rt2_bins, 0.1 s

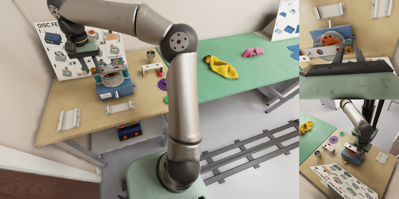R 493 250 157, 0 0 -100, 4 100 0, 36. Base. Camera 4 128 485, 59 -18 -79, -29 -96 0

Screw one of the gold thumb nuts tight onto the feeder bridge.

0 128 128 128 128 128 129 254 128 128 128
